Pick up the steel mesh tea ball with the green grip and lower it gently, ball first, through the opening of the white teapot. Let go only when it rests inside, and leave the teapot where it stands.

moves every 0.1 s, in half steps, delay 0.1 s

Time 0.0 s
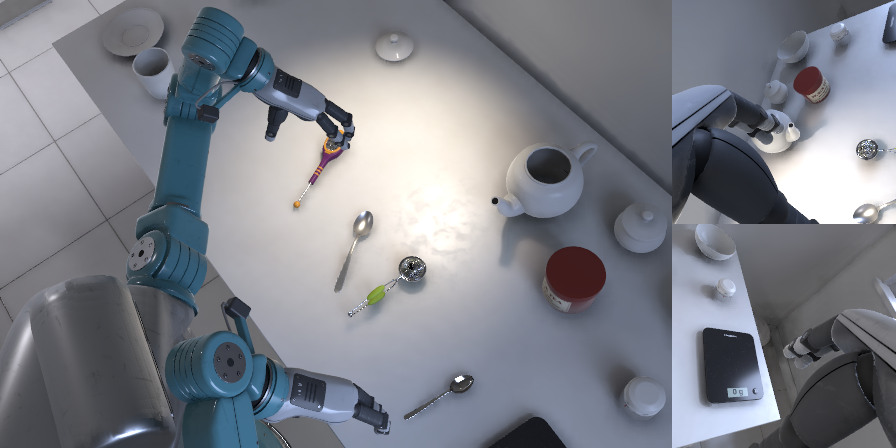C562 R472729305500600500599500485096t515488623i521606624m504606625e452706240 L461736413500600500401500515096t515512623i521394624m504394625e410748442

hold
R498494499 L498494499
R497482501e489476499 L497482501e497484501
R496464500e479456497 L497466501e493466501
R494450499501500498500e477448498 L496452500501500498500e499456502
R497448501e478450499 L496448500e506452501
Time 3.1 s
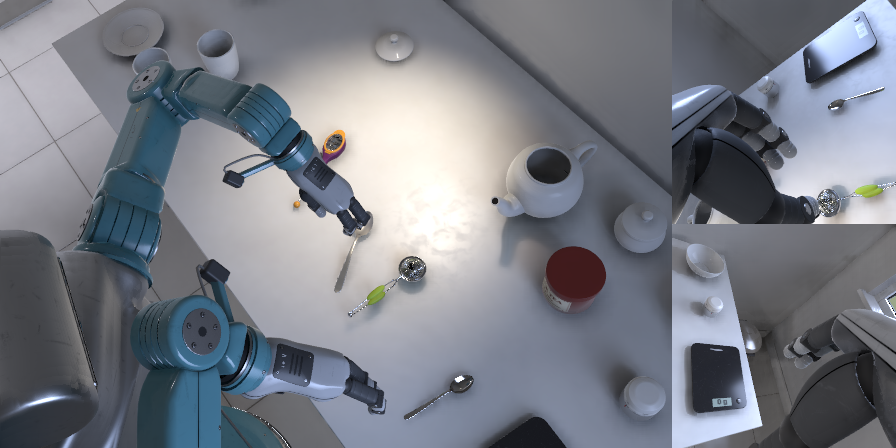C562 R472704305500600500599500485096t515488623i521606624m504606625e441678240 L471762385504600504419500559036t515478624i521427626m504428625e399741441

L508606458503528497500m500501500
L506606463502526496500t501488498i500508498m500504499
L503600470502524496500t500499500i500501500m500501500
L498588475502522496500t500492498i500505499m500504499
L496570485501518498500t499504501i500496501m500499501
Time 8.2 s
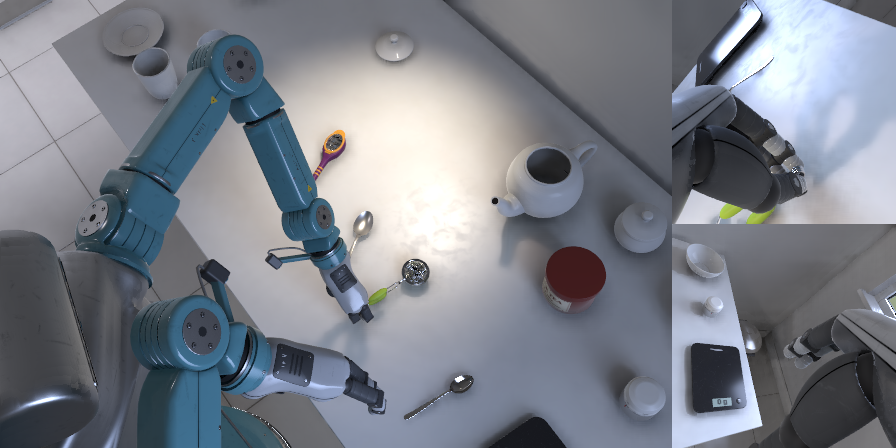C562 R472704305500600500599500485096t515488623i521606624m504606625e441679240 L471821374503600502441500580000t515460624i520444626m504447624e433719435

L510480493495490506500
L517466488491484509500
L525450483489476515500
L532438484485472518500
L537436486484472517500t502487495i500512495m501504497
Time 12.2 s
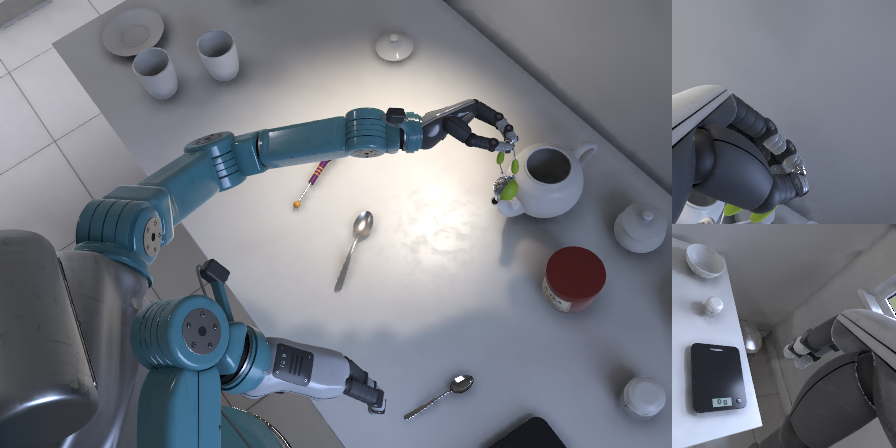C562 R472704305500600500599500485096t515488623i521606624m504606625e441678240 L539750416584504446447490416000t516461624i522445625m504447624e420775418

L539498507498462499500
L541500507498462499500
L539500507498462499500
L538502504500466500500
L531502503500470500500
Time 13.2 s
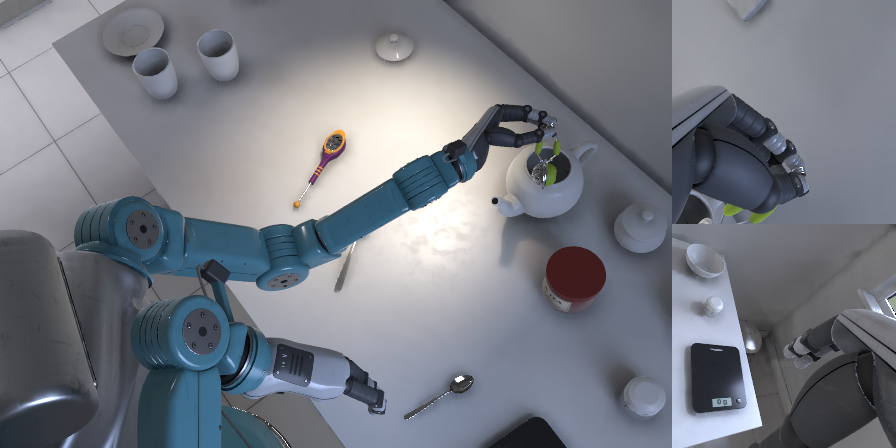C562 R472704305500600500599500485096t515488623i521606624m504606625e441678239 L554750420600502492492488401000t516461624i522445625m504447624e443781384

hold
hold
hold
hold
hold
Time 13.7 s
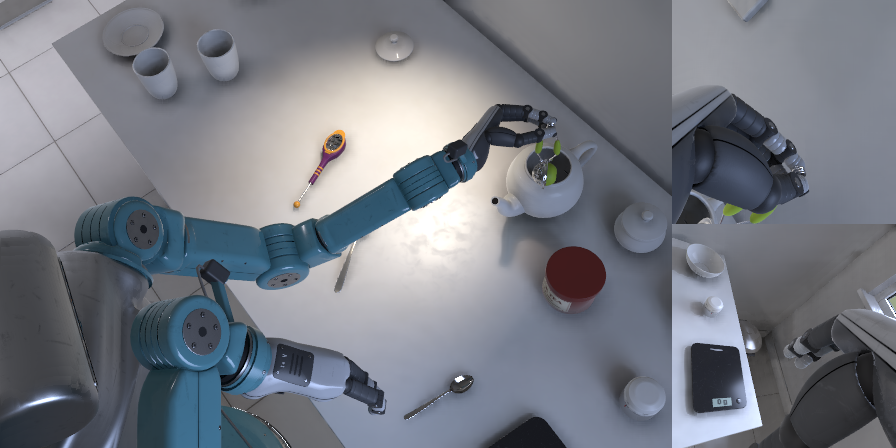C562 R472704305500600500599500485096t515488623i521606624m504606625e441679240 L554750420600502492492488401000t516461624i522445625m504447624e443781384

hold
hold
L504500520499498497500
L508504541t502486495m500505497
L511512553500500496500
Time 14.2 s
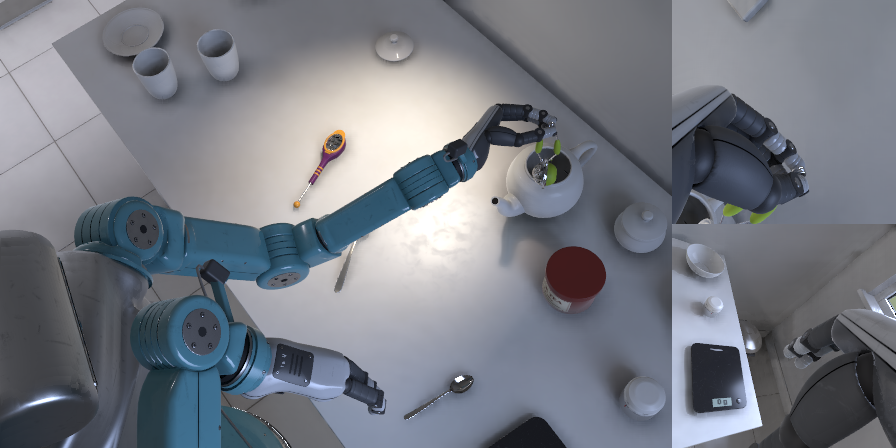C562 R472704305500600500599500485096t515488623i521606624m504606625e441679240 L555750424600501493493488401000t516461624i522445625m504447624e444780386

L510524555498500495500
L505542537e493498516
L501558518
L500568504
L502568501
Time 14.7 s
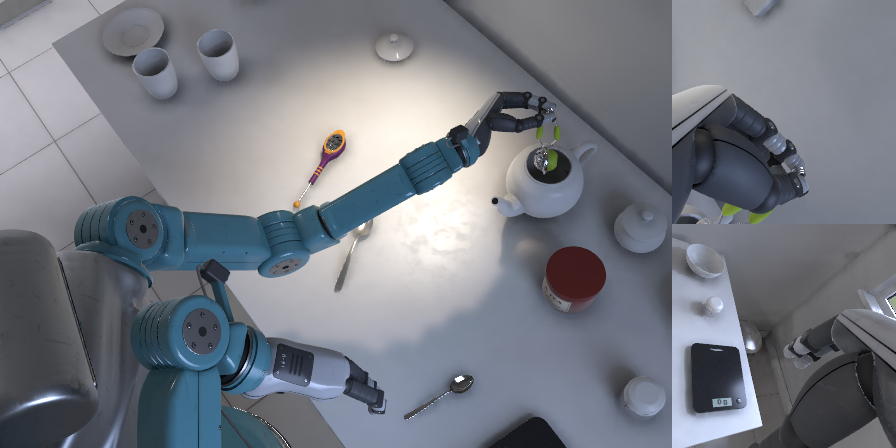C562 R472704305500600500599500485096t515488623i521606624m504606625e441678239 L557760433600498493492487401000t515461624i522445625m504447624e442781388

L500568500500500500500
L500566500
L500560500
L500552500
L501540498
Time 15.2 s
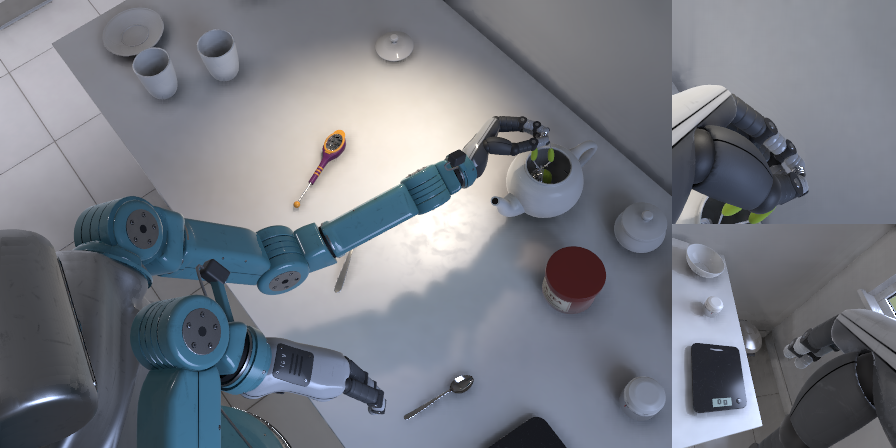C562 R472704305500600500599500485096t515488623i521606624m504606625e441678239 L557778433600498492492487401000t515461624i522445625m504447624e443782381

L500524500
L500512500
hold
hold
hold
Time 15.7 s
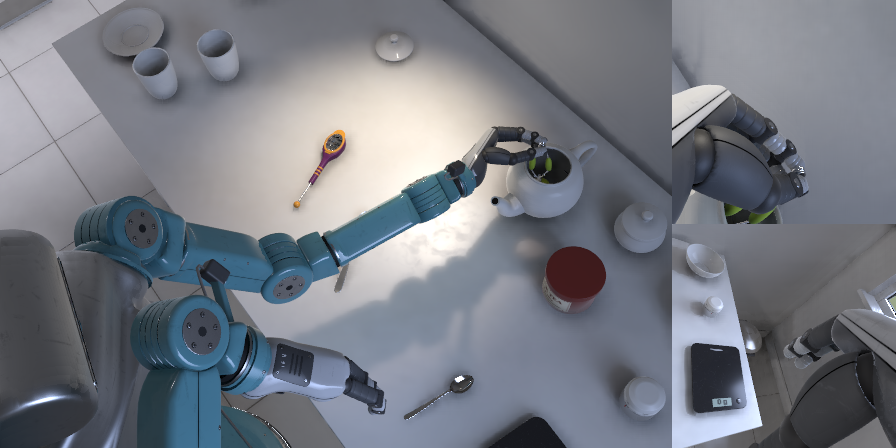C562 R472704305500600500599500485096t515488623i521606624m504606625e441678239 L557782433600498492492487401000t515461624i522445625m504447624e444782379

hold
hold
L500502500
L500506500
L500508500
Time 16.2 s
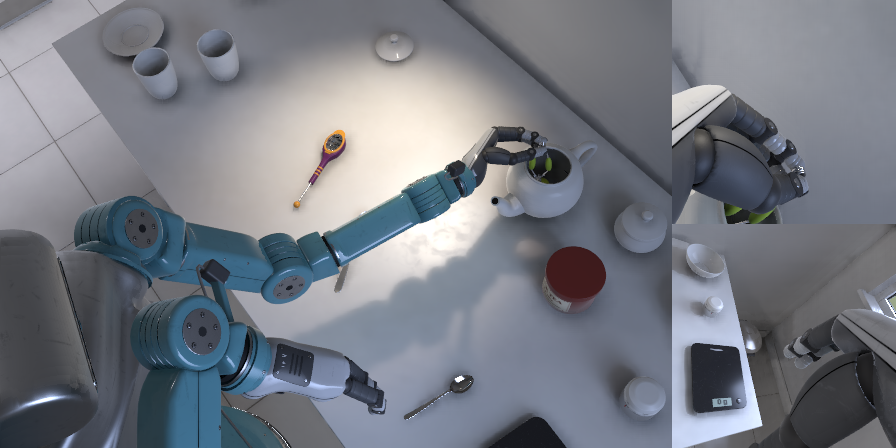C562 R472704305500600500599500485096t515488623i521606624m504606625e441678239 L557783433600498492492487401000t515461624i522445625m504447624e444782379

L500506500
L501504498
L501506498
L500508500
L500500500
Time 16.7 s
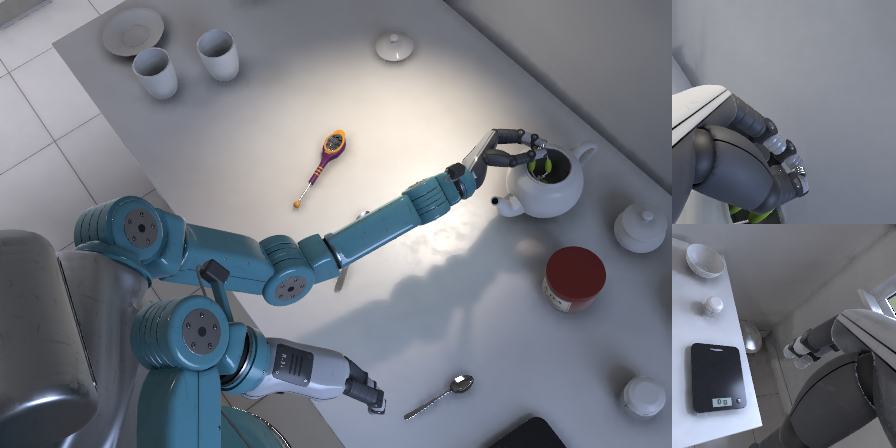C562 R472704305500600500599500485096t515488623i521606624m504606625e441678239 L557784433600498492492487401000t516461624i522445625m504447624e445781378

L500500500
hold
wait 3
Lt502487495
Lt501494498i499505498m500502499
Lt500501500i500499500m500499500
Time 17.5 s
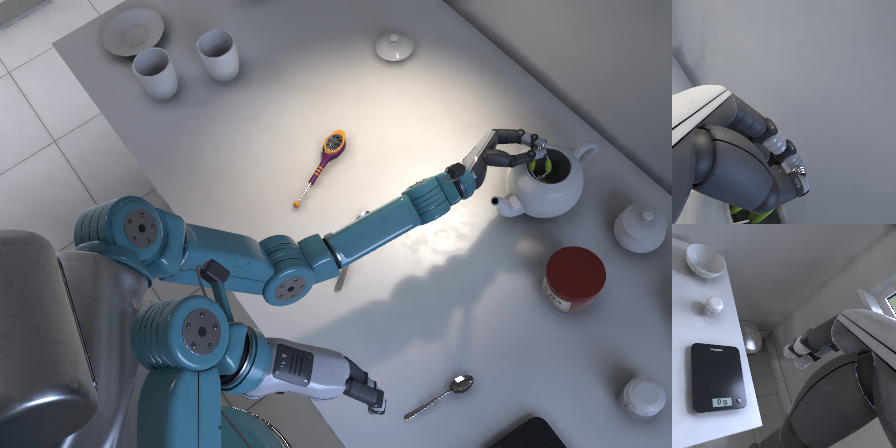C562 R472704305500600500599500485096t515488623i521606624m504606625e441678239 L557784433600498492492487401000t516461624i522445625m504447624e444782378

hold
Lt500502500i500498500m500498500
Lt500502500i500498500m500498500
Lt500503500i500497500m500496500
Lt500509500i500492500m500490501
Lt500512500i500488500m500486501
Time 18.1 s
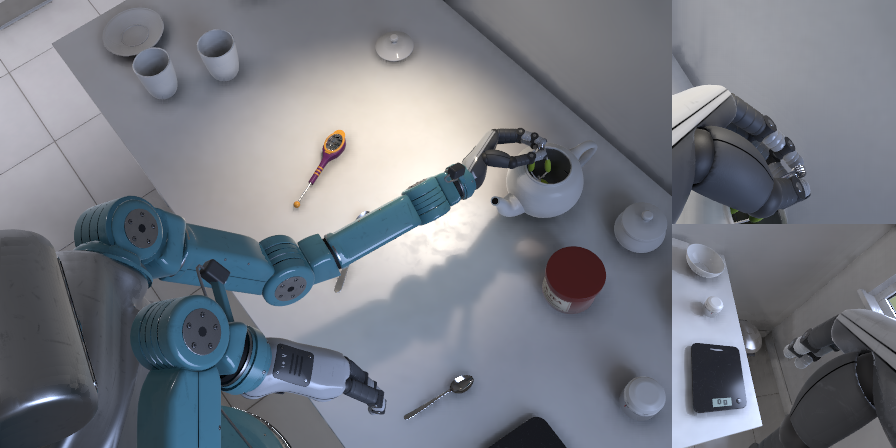C562 R472704305500600500599500485096t515488623i521606624m504606625e441678239 L557784433600498492492487401010t516466624i522440625m504442624e444782378

hold
Lt500506500i499494500
hold
Lm500499500
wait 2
L485498504t500506500i500495500m500494500
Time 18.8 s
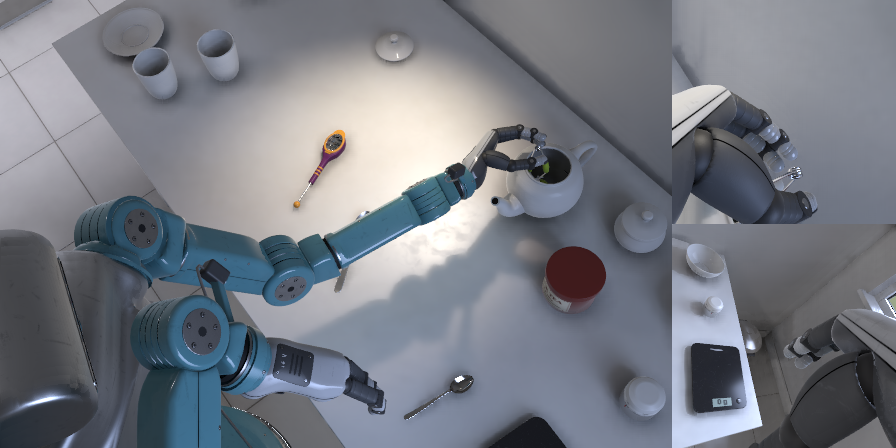C562 R472704305500600500599500485096t515488623i521606624m504606625e441678239 L557784433600498492492487401031t515476624i521430625m504430625e444782378

L463496505t500509500i500491500m500491500
L438484507
L421466506
L421454504
L430448503t500501500e427516544
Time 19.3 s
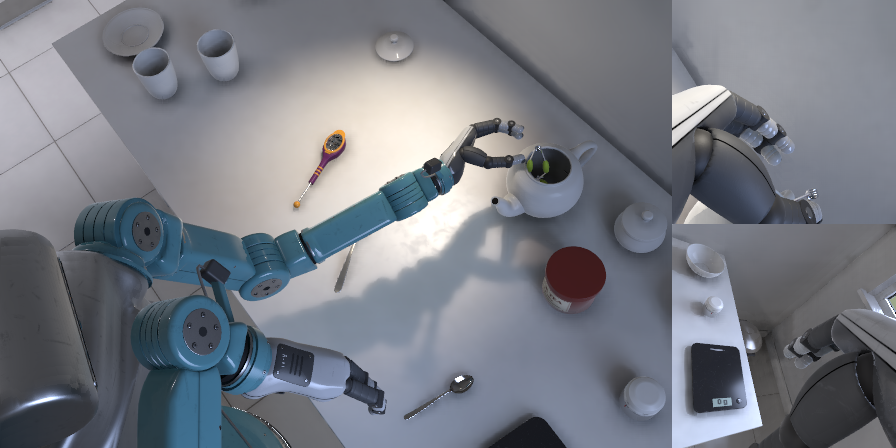C562 R472704305500600500599500485096t515488623i521606624m504606625e441678239 L543779434600499493493487401049t515485624i521421625m504421625e426790386

L448452503e447508539
L463460503
L479476502
L491488500
hold
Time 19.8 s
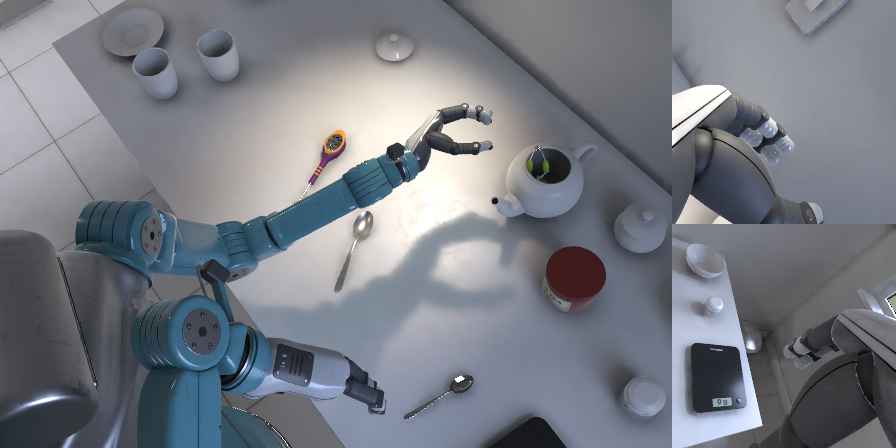C562 R472704305500600500599500485096t515488623i521606624m504606625e441679240 L532769435600498492492487401049t515485624i521421625m504421625e418791392

hold
hold
hold
hold
hold
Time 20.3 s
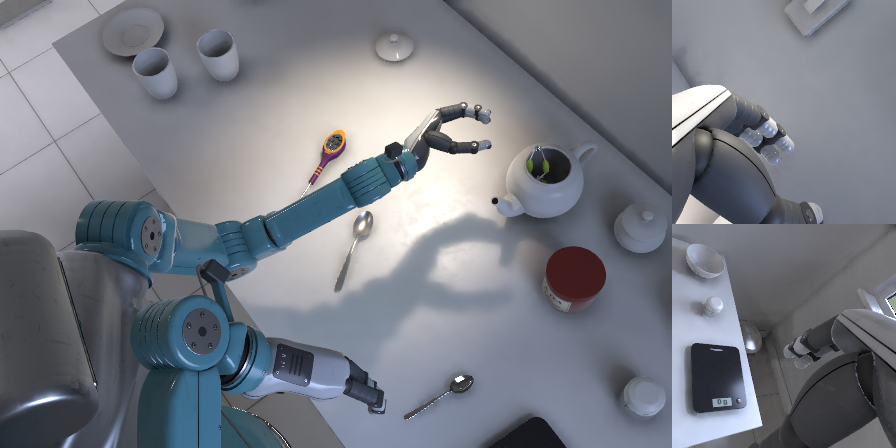C562 R472704305500600500599500485096t515488623i521606624m504606625e441679240 L532769435600498492492487401049t515485624i521421625m504421625e418791392

hold
hold
hold
hold
hold
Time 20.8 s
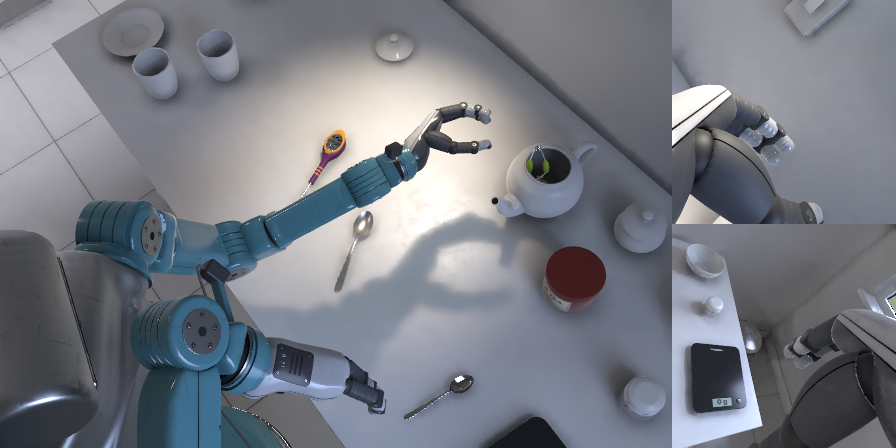C562 R472704305500600500599500485096t515488623i521606624m504606625e441679240 L532769435600498492492487401049t515485624i521421625m504421625e418791392

done
